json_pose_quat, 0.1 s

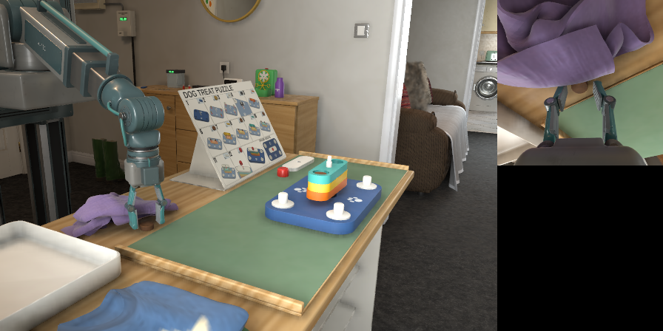R 545 -162 23, 0 0 -100, 54 84 0, 46. Camera 1121 -847 389, -42 87 -27, 90 44 1
{"arm": {"position": [0.545, -0.162, 0.023], "rotation": [0.000, 0.284, 0.959, 0.001], "gripper": 0.046}}

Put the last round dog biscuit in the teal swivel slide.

{"arm": {"gripper": 0.027}}
